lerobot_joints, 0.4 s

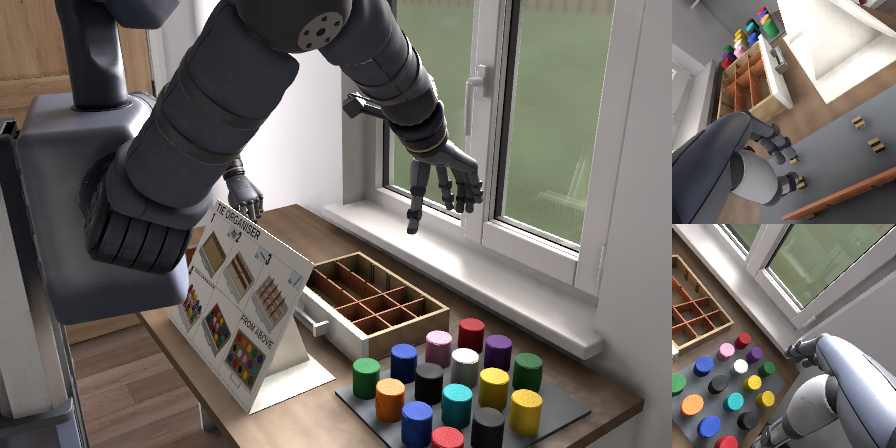R joints -26 145 30 120 110 -28 33, 491 -146 407, 0 0 -100, 87 50 0, 96, tips 15 -12 123, 21 106 124, 4 106 125, -13 107 122, -28 104 102. L joints 63 81 -100 51 148 -78 -124, 354 613 117, 0 -2 -100, -27 96 -2, 15, tips 15 -32 124, 24 -62 126, 6 -62 125, -10 -40 66, -22 -39 59. Torso joints 753. Camera 47 -913 753, 32 87 -38, 93 -36 -2
{"right_j1.pos": -25.5, "right_j2.pos": 145.4, "right_j3.pos": 30.3, "right_j4.pos": 119.8, "right_j5.pos": 110.2, "right_j6.pos": -28.1, "right_j7.pos": 32.7, "right_grip.pos": 100, "right_thumb_x.pos": 14.9, "right_thumb_y.pos": -12.0, "right_thumb_z.pos": 123.1, "right_index_x.pos": 21.1, "right_index_y.pos": 105.6, "right_index_z.pos": 124.2, "right_middle_x.pos": 3.9, "right_middle_y.pos": 106.2, "right_middle_z.pos": 125.3, "right_ring_x.pos": -12.5, "right_ring_y.pos": 106.7, "right_ring_z.pos": 121.6, "right_little_x.pos": -28.2, "right_little_y.pos": 104.4, "right_little_z.pos": 102.2, "left_j1.pos": 63.2, "left_j2.pos": 81.4, "left_j3.pos": -99.8, "left_j4.pos": 51.2, "left_j5.pos": 148.3, "left_j6.pos": -77.8, "left_j7.pos": -123.6, "left_grip.pos": 16, "left_thumb_x.pos": 14.6, "left_thumb_y.pos": -32.0, "left_thumb_z.pos": 124.0, "left_index_x.pos": 24.0, "left_index_y.pos": -62.0, "left_index_z.pos": 125.5, "left_middle_x.pos": 6.5, "left_middle_y.pos": -62.2, "left_middle_z.pos": 125.5, "left_ring_x.pos": -9.7, "left_ring_y.pos": -40.0, "left_ring_z.pos": 66.3, "left_little_x.pos": -21.6, "left_little_y.pos": -38.9, "left_little_z.pos": 59.0, "t1.pos": 753.0}

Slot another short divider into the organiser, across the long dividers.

{"right_j1.pos": -25.6, "right_j2.pos": 145.4, "right_j3.pos": 30.3, "right_j4.pos": 119.8, "right_j5.pos": 110.2, "right_j6.pos": -28.1, "right_j7.pos": 32.7, "right_grip.pos": 100, "right_thumb_x.pos": 14.9, "right_thumb_y.pos": -11.9, "right_thumb_z.pos": 123.1, "right_index_x.pos": 21.1, "right_index_y.pos": 105.6, "right_index_z.pos": 124.3, "right_middle_x.pos": 3.9, "right_middle_y.pos": 106.2, "right_middle_z.pos": 125.3, "right_ring_x.pos": -12.6, "right_ring_y.pos": 106.7, "right_ring_z.pos": 121.6, "right_little_x.pos": -28.2, "right_little_y.pos": 104.3, "right_little_z.pos": 102.2, "left_j1.pos": 54.5, "left_j2.pos": 79.2, "left_j3.pos": -100.7, "left_j4.pos": 41.7, "left_j5.pos": 155.8, "left_j6.pos": -80.5, "left_j7.pos": -133.6, "left_grip.pos": 16, "left_thumb_x.pos": 14.6, "left_thumb_y.pos": -31.8, "left_thumb_z.pos": 124.0, "left_index_x.pos": 24.0, "left_index_y.pos": -62.0, "left_index_z.pos": 125.5, "left_middle_x.pos": 6.5, "left_middle_y.pos": -62.1, "left_middle_z.pos": 125.5, "left_ring_x.pos": -9.7, "left_ring_y.pos": -40.0, "left_ring_z.pos": 66.4, "left_little_x.pos": -21.4, "left_little_y.pos": -39.0, "left_little_z.pos": 59.0, "t1.pos": 753.0}
